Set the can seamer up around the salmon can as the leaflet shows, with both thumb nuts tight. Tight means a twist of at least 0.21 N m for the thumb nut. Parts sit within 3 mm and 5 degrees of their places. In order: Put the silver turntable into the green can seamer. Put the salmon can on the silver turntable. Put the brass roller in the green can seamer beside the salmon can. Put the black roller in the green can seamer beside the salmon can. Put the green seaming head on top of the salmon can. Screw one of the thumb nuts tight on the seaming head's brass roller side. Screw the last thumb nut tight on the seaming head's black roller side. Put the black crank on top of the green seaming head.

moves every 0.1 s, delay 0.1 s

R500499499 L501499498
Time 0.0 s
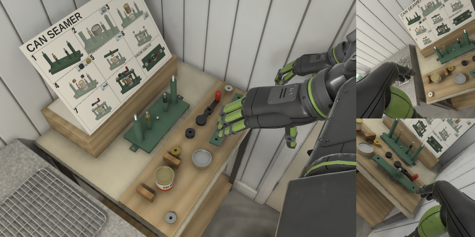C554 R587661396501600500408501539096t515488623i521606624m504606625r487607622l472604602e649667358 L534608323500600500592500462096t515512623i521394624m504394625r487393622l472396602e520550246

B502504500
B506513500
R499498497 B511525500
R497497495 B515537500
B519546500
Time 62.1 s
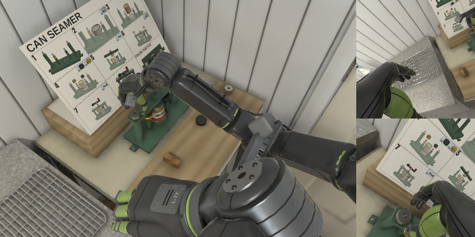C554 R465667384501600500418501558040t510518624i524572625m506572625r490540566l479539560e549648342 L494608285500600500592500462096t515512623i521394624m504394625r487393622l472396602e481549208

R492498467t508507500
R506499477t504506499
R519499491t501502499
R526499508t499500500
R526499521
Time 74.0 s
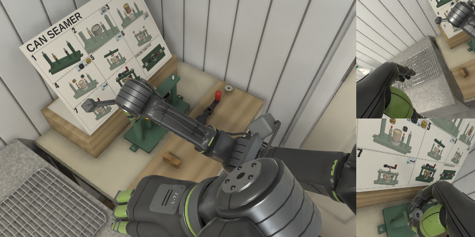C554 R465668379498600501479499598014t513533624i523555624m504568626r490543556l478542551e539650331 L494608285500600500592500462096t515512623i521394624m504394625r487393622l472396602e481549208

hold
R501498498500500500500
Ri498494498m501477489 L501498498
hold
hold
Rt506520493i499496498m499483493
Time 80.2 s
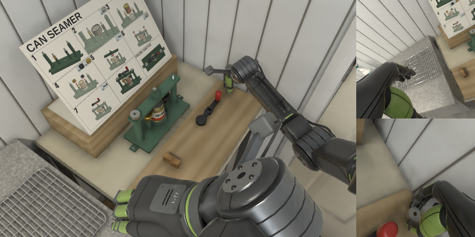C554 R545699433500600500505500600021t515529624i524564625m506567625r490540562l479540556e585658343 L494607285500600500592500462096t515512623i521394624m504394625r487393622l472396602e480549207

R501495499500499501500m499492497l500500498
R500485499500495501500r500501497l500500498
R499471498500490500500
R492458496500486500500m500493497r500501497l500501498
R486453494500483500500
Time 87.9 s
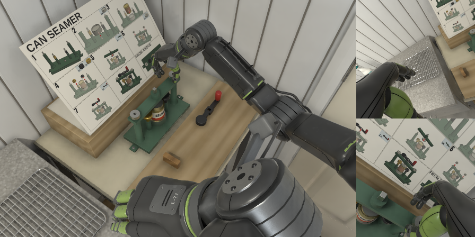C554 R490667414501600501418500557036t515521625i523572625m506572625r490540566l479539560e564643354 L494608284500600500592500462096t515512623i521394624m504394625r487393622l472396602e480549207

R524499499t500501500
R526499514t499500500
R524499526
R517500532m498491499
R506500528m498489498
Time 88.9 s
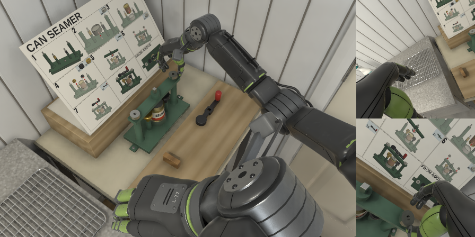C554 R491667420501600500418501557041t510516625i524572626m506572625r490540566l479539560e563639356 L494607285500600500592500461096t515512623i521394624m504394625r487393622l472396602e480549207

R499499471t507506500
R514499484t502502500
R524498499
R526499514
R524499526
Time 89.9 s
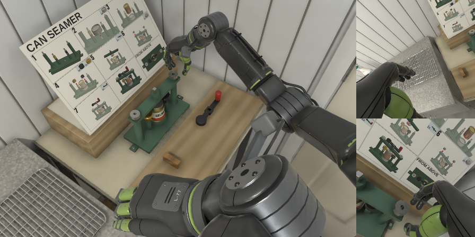C554 R496667425500600500418500557035t515521625i523571625m506571625r490540566l479539560e564637358 L495607285500600500592500461096t515512623i521394624m504394625r487393622l472396602e481549208

R478498472i500501500
R488498468
R499499472t505506499
R514499485t501502499
R524499499
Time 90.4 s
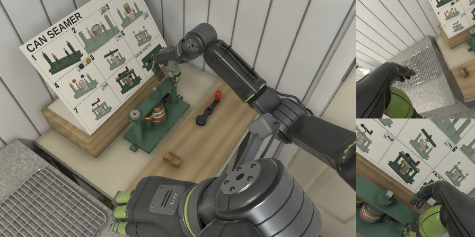C554 R493667413500600501418500557036t516522624i524572625m506572625r490540566l479539560e567644354 L494608285500600500592500462096t515512623i521394624m504394625r487393622l472396602e481549207

R527499514
R524499525
R516500531m498491499
R508500529m498488498
R502498516i498492499m500497499
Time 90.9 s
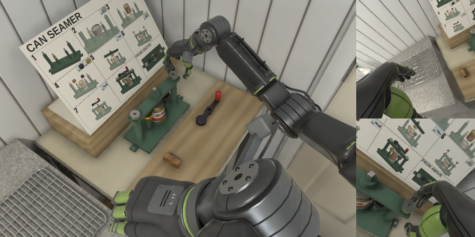C554 R500668425501600500418500557036t515522624i524574625m506572625r490540566l479539560e569639358 L494608285500600500592500462096t515512623i521394624m504394625r487393622l472396602e481549208

Ri500498500
R499498498m500502500
hold
R498498498
R488498497
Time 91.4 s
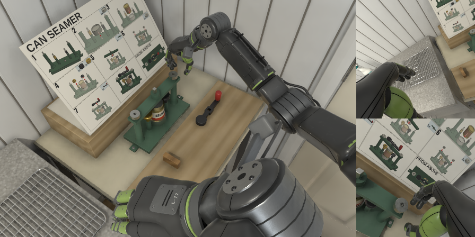C554 R500667426501600500418500557036t515522624i524572625m506572625r490540566l479539560e567638358 L494607285500600500592500462096t515512623i521394624m504394625r487393622l472396602e480549207

R477499494m500500501
R474499483
R479498473500500501500
R487498467t506504501
R498498470t508509500
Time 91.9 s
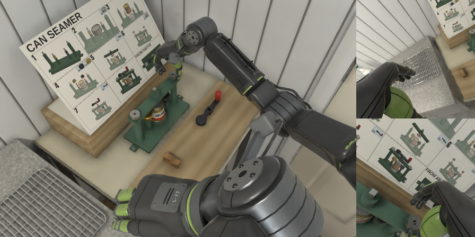C554 R489667417500600500418500557039t514519624i524572625m506572626r490540566l479539560e563641355 L494607285500600500592500462096t515512623i521394624m504394625r487393622l472396602e480549207

R513499484t502504500
R524499499t500501500
R527499514t499499500
R523499524
R516500531m499493498
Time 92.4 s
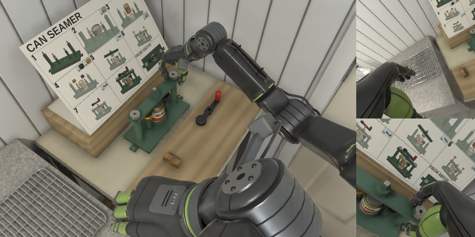C554 R497667418499600500417499556041t516521624i525575626m507579627r490540566l479539560e570643356 L494607284500600500592500462096t515512623i521394624m504394625r487393622l472396602e481549207

R505499528m499491498
R490498514i498494499m500498499
R478497498i499499500
R475498482m500501500
R478498472i500501500
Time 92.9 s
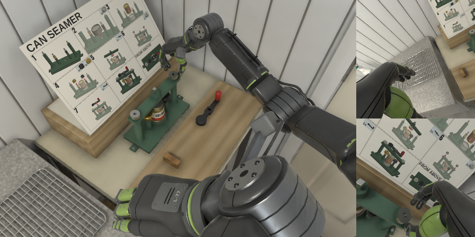C554 R493668423500600500418500557039t510518624i523572625m506571625r490540566l479539560e563637357 L494607285500600500592500462096t515512623i521394624m504394625r487393622l472396602e480549207

R487499468t505504500
R498499471t506508500
R514499485t502503500
R524499499t500501500
R526498514
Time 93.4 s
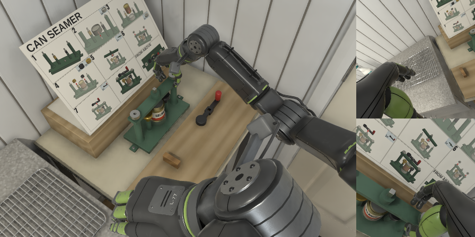C554 R494668413500600501418499557036t516522624i523572625m506572625r490540566l479539560e569644354 L494608285500600500592500462096t515512623i521394624m504394625r487393622l472396602e481549208

R523499524
R516499531
R505499528t500499500i499496500m499491499
R489498514i499494500m500498500
R478498498
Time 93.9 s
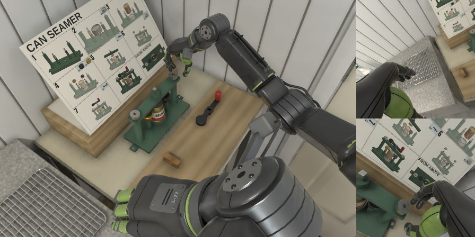C554 R498668426500600499418500557035t515521624i523572626m506571625r490540566l479539560e566637358 L495607285500600500592500462096t515512623i521394624m504394625r487393622l472396602e481549208

R475498482i501500500m500501500
R478498472i500501500
R487499468t505504500
R499499472t506508500
R514499485t502503500
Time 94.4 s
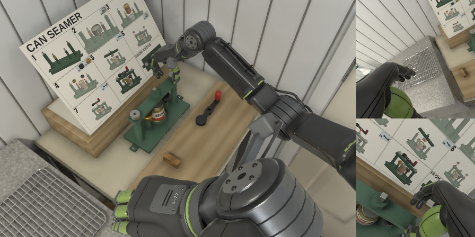C554 R489668414500600501418500557037t515521624i523572626m506572625r490540566l479539560e565643354 L494607284500600500592500462096t515512623i521394624m504394625r487393622l472396602e480549207

R524499499t500501500
R526498514
R522498524
R515499530
R504500527i499496499m499491498
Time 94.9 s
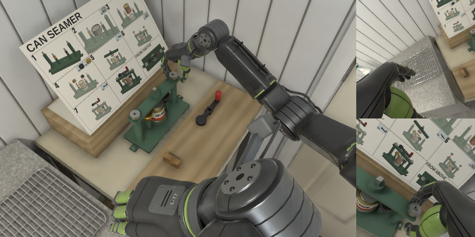C554 R499668421500600500418500557039t515522624i524577626m506574626r490540566l479539560e570641357 L494608285500600500592500462096t515512623i521394624m504394625r487393622l472396602e481549208

R490498514i499494499m500498500
R479497498
R475498483i501500500m500501500
R478498473i500501500
R486499467
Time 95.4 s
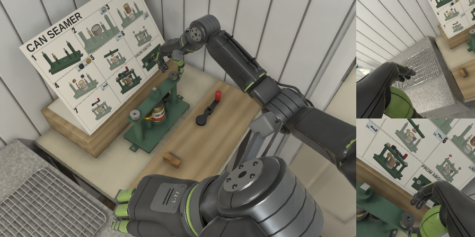C554 R491668420500600500418500557042t509515625i524572625m506572625r490540566l479539560e563639356 L494607285500600500592500461096t515512623i521394624m504394625r487393622l472396602e480549207

R498499471t507508500
R514499485t502503500
R524499499
R527499514t500499500
R523498525
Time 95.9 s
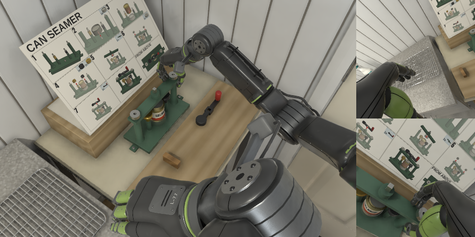C554 R496668415499600500418499557039t516522625i523573625m508579626r490540566l479539560e570644355 L494607284500600500592500462096t515512623i521394624m504394625r487393622l472396602e481549207

R515499531
R504499527i499496500m499491499
R490498513i499494500m500498500
R479497498i500498500
R474498483m500501500
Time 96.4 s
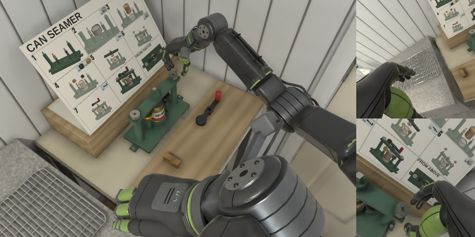C554 R495668425500600499418500557036t515521625i524572626m506571625r490540566l479539560e564637358 L495607285500600500592500462096t515512623i521394624m504394625r487393622l472396602e481549208

R478498473
R487499467t505504500i500501500
R499499471t506509499
R514499485t501503500
R524499499
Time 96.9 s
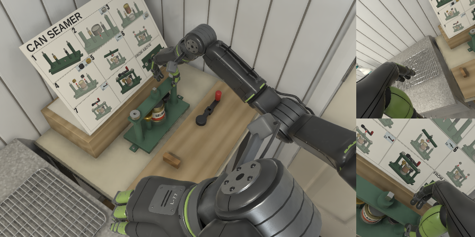C554 R491668413500600501418500557035t516522624i524572625m506572625r490540566l479539560e567644354 L494608284500600500592500462096t515512623i521394624m504394625r487393622l472396602e480549207

R526499514
R522499525
R515499531
R504499527m499491498
R490498513i499494499m500498499
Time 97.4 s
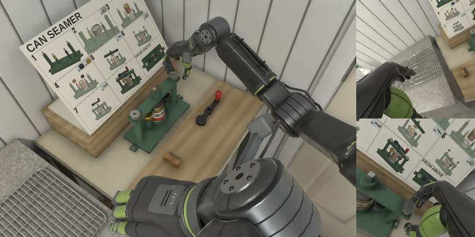C554 R499668425500600500418500557036t515522625i524574626m506572625r490540566l479539560e568639358 L494607285500600500592500462096t515512623i521394624m504394625r487393622l472396602e481549208

R479497498i500498500
R474498483
R478498473
R487499467m500501501
R497499471500499500500t507508500i500501500
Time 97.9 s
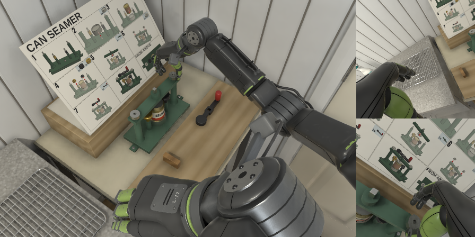C554 R489668416500600500418500557038t514519625i524572626m506572625r490540566l479539560e564641355 L494607285500600500592500462096t515512623i521394624m504394625r487393622l472396602e480549207

R507499489500493500500
R511498507500486500500t500501500
R513498515500483500500
R511498514500484500500t499499500
R507498507500490500500
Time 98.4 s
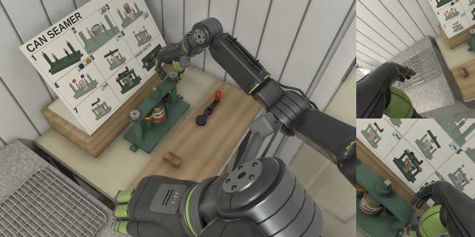C554 R494668419500600500407500537036t515522625i524573626m506573626r490540566l479539560e566638358 L494607285500600500592500462096t515512623i521394624m504394625r487393622l472396602e481549208

hold
hold
hold
R501499499
hold
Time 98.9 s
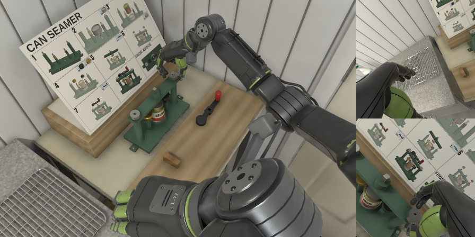C554 R494668419500600500406500534037t515521625i524573626m506573626r490540566l479539560e566637358 L494607285500600500592500462096t515512623i521394624m504394625r487393622l472396602e481549207

Rt500506500i500494500m500494500
hold
Rt500506500i500494500m500494500
Rt500506500i500494500m500494500
Rt500501500i500494500m500494500
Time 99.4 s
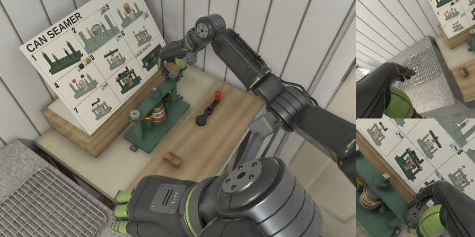C554 R494668419500600500406500534024t515527625i524565626m506566626r490540566l479539560e566637358 L494607285500600500592500462096t515512623i521394624m504394625r487393622l472396602e480549207

Rt500500499i500494500m500499499
Ri500494500
Rt501515496i499495498m500493497r500500499l500500499
R501498498t502527492i498491496m499487495r500500497l500500497
Rt502527492i498491496
R501497498500504500500t502525492r500500497l501500497
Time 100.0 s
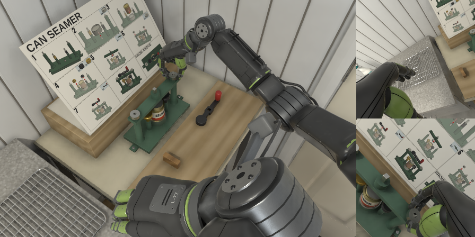C554 R494668419500600500406500534019t515529624i524561625m506565625r490540563l479539557e566637358 L494607285500600500592500462096t515512623i521394624m504394625r487393622l472396602e481549207

R500497499500512501500i498490496m500487495r500500497l501501498
R500498499500517501500l501501498
R501498499500518500500t503525491i498489496m500486495r500500497l500500498
R501497499500518500500t503524492i498490497m499487495l500500498
R501498499500519500500m499486495r500501497l500500498
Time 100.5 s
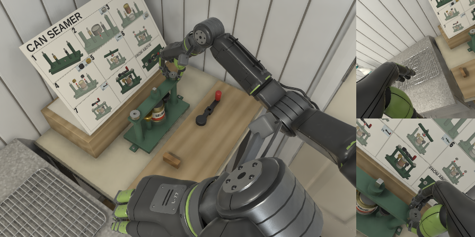C554 R494668419500600500417500556019t514529624i524561625m507565626r491540560l479540554e567641356 L494607285500600500592500462096t515512623i521394624m504394625r487393622l472396602e481549207

R501498498500519500500l500501498
R501498498500518500500t505527491i498489496m499485494r499501498
R501498499500518499500t507529489i498487495m499482492r499501499l500501499
R501498499500519499500t508532487i497486494m499481491l500501499
R501498498500519500500r500502499
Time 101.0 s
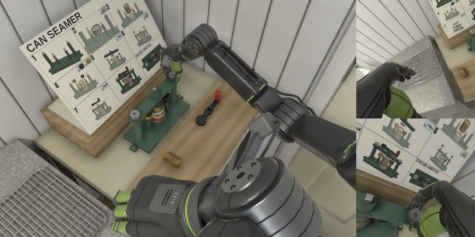C554 R494668419500600500445500583019t512529624i524560625m507566626r490541557l478541552e564643354 L494607285500600500592500462096t515512623i521394624m504394625r487393622l472396602e481549207

R502498498500519500500i497487495
R502498498500519500500t509531488
R502498498500518499500
R503498499500516499500t511531488m498479491
R503498498500512500500
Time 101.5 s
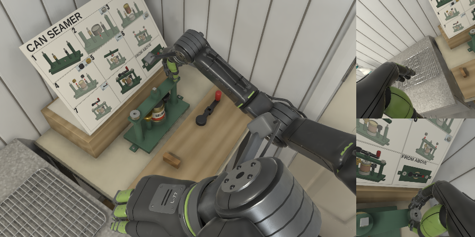C554 R494668419500600500472500596018t510530624i524560625m508567626r490543556l478542551e559644351 L494608285500600500592500462096t515512623i521394624m504394625r487393622l472396602e481549207

R503498498500508500500t513531488
R503498498500507499500
R501498498500499500500
Rt514531487m497478490
R502498498
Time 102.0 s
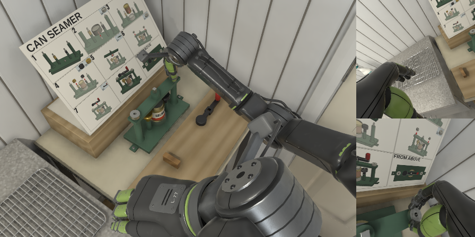C554 R494668419499600501479499598018t511530624i524560625m507567626r490543556l478542551e558644351 L494607285500600500592500462096t515512623i521394624m504394625r487393622l472396602e481549208

hold
hold
R501498498500500500500
hold
hold
hold
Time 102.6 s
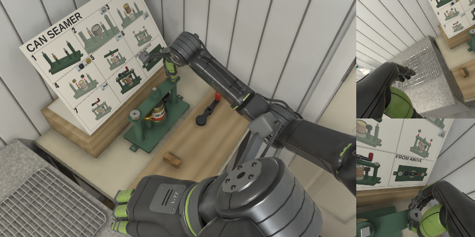C554 R493668419499600501478499598018t514530624i524560625m505567626r490543556l478542551e558644351 L494607285500600500592500462096t515512623i521394624m504394625r487393622l472396602e481549208

Rt511528489m501481492
Rt505513496i499494498m501491497
R502498498500501500500t500499500i500501500m499500500
R502498498500502500500t500497500i500503500m499502500
Rt500496500i500504500m499504500
Rt501491500i500511500m500508499r500498502l500499501
Rt501493500i500511500m501507499r500498506l500499503
Rt501496500i499508500m502502499r500500505l500499503
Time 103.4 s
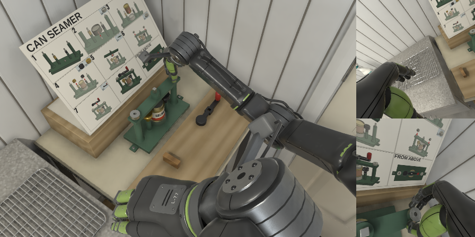C554 R494668419499600501480499598034t513523624i524569625m504574626r490541557l478541552e558644351 L494607285500600500592500462096t515512623i521394624m504394625r487393622l472396602e481549208

Rt501500500i499502500m502497499r500500503l501499506
Rr500500502l501499505
Ri500499500r500500502
R501490498500497500500r500500502
R503478497500493500500r500500502l500499501
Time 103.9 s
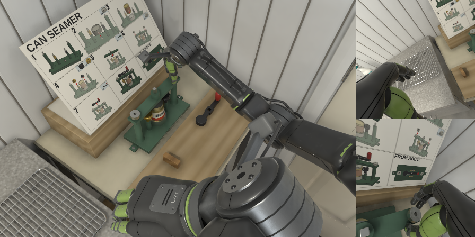C554 R494668419499600501479499598037t515521624i524573625m506573625r490541563l479540558e558644351 L494608285500600500592500462096t515512623i521394624m504394625r487393622l472396602e481549208

R514477495500489500500r500500502
R527485490500486500500
R537494486499485500500r500499501
R543500484499484500500r500499501
R543505484500483499500
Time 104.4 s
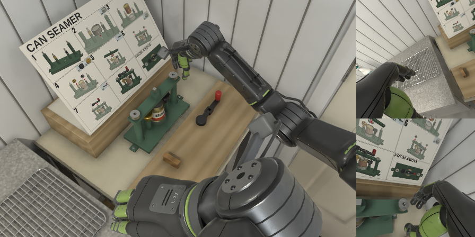C554 R506661415499600501457499590036t515521624i524573625m506573625r490540565l479539559e576647353 L494607285500600500592500462096t515512623i521394624m504394625r487393622l472396602e481549208

R538509485500483499500
R532517487499484500500
R527525490499484500500
R519533493500484499500
R512539495500484499500
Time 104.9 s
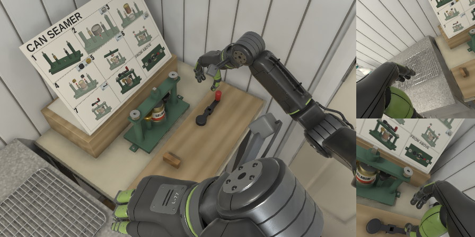C554 R524670409500600500431500572036t515521624i524573625m506573625r490540566l479539559e596653347 L494607285500600500592500462096t515512623i521394624m504394625r487393622l472396602e480550207

R506537497499487500500
R502528499500490500500
R500516499500494500500
R500505498
hold
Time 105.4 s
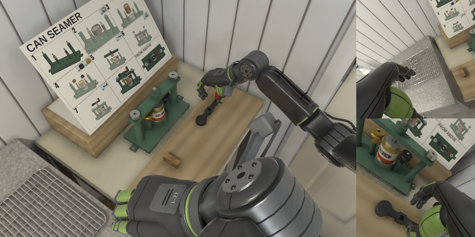C554 R526686408500600499419501558036t515521624i524573625m506573625r490540566l479539559e598655344 L494608285500600500592500462096t515512623i521394624m504394625r487393622l472396602e480550207

hold
R501498499
hold
hold
R500498499
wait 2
R501506499501500500500t500502500i500498500m500498500
R500515499t501504500m500499500
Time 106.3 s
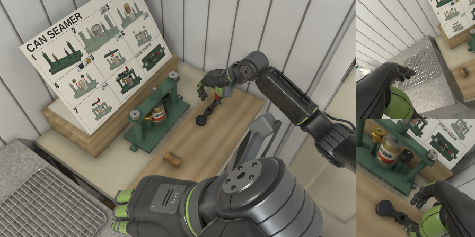C554 R526686408500600500419500558036t515521624i524573625m506572625r490540566l479539559e599656344 L494607285500600500592500462096t515512623i521394624m504394625r487393622l472396602e480549207

R500522499t501511498i500495499m500496499r500501498l500501498
R501523499t500504500i500498500m500498500r499500500l500501500
R501520499t500497500i500500501m500500501r500500501l500500501
R500515498i500502501m500501501
R500508498i500501500
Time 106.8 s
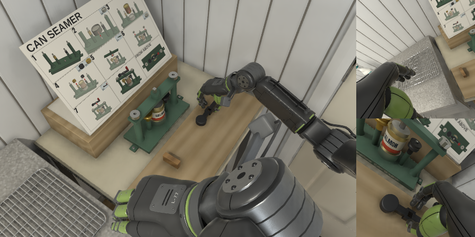C554 R526698409500600500419500558029t515526624i524570626m506570625r490540566l478539559e598658341 L494607285500600500592500462096t515512623i521394624m504394625r487393622l472396602e480549207

hold
hold
hold
R501498499500499501500t500504500i500495500m500495500
hold
Rt500504500i500495500m500495500
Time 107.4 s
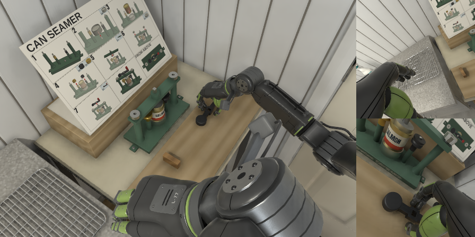C554 R526699408500600500418500557028t515525624i524568625m506568626r490540566l478539560e598658341 L494607285500600500592500462096t515512623i521394624m504394625r487393622l472396602e480549207

Rt500503501i500499500m500500499
Rt500503501i500501500m500501500
Rt500504500m500501500
R500498499t500506500
Rt500506498i500497499m500498499
